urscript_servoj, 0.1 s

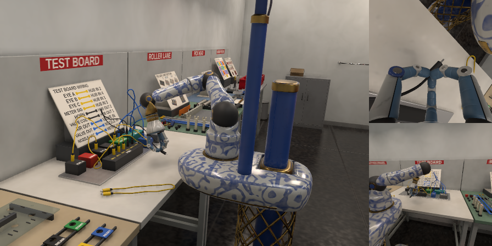R joints 70 72 78 116 -58 83 -61, 366 -74 81, -37 14 -92, -11 98 19, 2, tips 0 -9 132, 6 4 127, -8 8 133. Torso joints 589. Base. Camera -198 1274 597, 31 -92 -25, -94 -33 5
servoj([1.2190, 1.2585, 1.3643, 2.0203, -1.0062, 1.4565, -1.0580])
rq_move(251)
set_thumb([0.000, -0.009, 0.132])
set_index([0.006, 0.004, 0.127])
set_middle([-0.008, 0.008, 0.133])
set_torso([0.589])
set_base([0.000, 0.000, 0.0000])

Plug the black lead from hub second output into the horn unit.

servoj([1.2362, 1.1681, 1.4793, 2.1653, -1.0320, 1.3694, -0.9004])
rq_move(255)
set_thumb([0.000, 0.002, 0.125])
set_index([0.001, 0.000, 0.124])
set_middle([0.006, -0.004, 0.121])
